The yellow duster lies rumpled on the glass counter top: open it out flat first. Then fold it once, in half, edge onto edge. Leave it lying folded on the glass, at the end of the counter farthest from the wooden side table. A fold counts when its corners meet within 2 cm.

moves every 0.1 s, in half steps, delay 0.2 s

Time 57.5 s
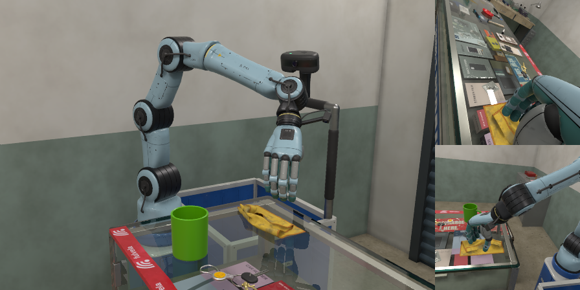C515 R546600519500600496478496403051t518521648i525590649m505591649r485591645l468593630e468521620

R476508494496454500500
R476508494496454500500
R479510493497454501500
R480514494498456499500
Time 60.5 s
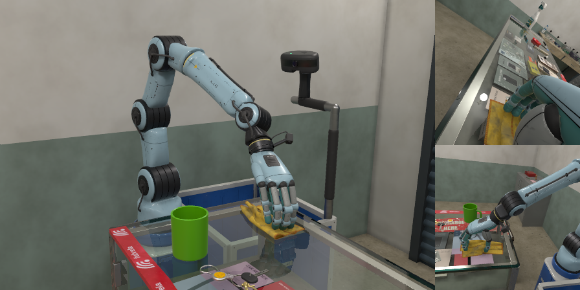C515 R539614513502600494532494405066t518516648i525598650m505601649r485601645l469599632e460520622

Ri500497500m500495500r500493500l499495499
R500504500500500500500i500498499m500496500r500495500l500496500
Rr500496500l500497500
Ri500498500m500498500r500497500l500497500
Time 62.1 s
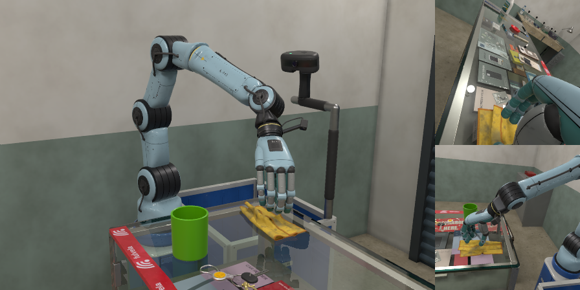C515 R540604510501600497501497400037t518529648i525584649m505583649r485578645l467582630e463520620

R506490485504546500500i500494500m500495500r500494500l500495500
R506492485504546500500t500504500i500495500m500495500r500494500l500495500
R505494487502544501500t500504500i500494500m500495500r500494500l500495500
R505494487502544501500t500504500i500494500m500495500r500494500l501495500
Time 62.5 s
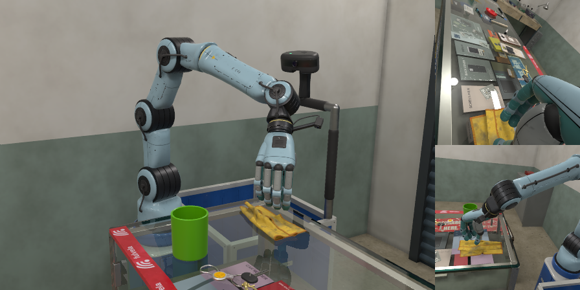C515 R540601508501600499474500404026t518533648i525577649m505578649r485571645l467575630e469522615

R505494487500544500500t500504500i500494500m500495500r500494499l501495500
R503496486500546500500t500505500i500494500m500495500r500494499l500495500
R505498487502546501500t500505500i500494500m500495500l500495500
R503498486502546501500t500505500i500494500m500495500r500498500l500495500
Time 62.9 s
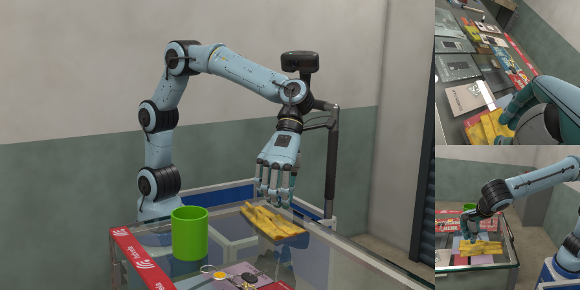C515 R541600506501600500449500414015t518538648i525570650m505571649r485563644l467569630e476524610

R506498485502546501500t500505500i500494500m500495500
R506498485502544501500t500505500i500494500m500495500
R505498487501540498500t500505500m500495500l500499500
R504498488501534498500t500505500m500496500
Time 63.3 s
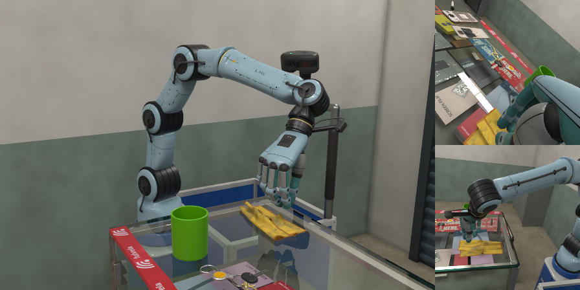C515 R542600504501600500430501428003t518544648i525564650m505566649r485561644l467564630e481527605

R502498492500526500500i500499499m500499500
R501500494502516501500t500507498i500496498m500498499
Rt501512496i499494497m500497498
Rt500505498i500500499m500498499
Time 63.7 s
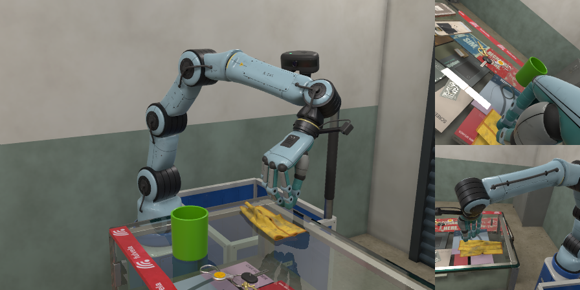C515 R542600502502600500417501444000t518547649i525559649m505562649r485561644l467564630e487530598

Rt501504499
Rt501503499m500500501
Ri500501500
hold
Ri500502500
Rt501504499
Rt501503499
Ri501502500
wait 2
Rt500504499i500502500
Ri500502500
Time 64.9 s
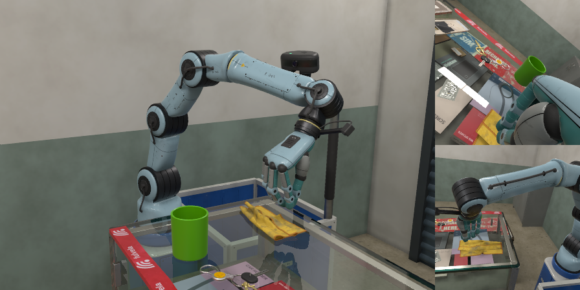C515 R542600502502600501417502444000t517546648i525558649m505560649r485561644l467564630e487530598

Ri500502500
R495502497500504500500
R484510492500514500500
R470524484500522500500
R459538479500530500500
R460548482500530500500
R471558487
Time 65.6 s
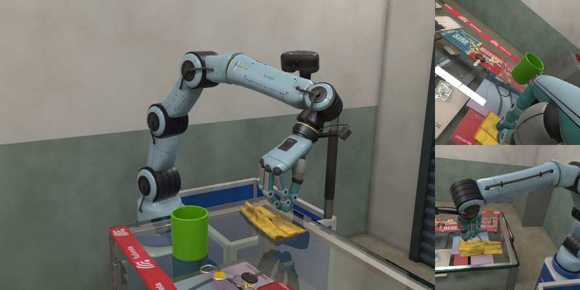C515 R538603500502600501412502453000t517546648i525558649m505560649r485561644l467564630e488532595

R486560493
R495552497
R498536499
Rt501505499i500500499r500498500l500499500
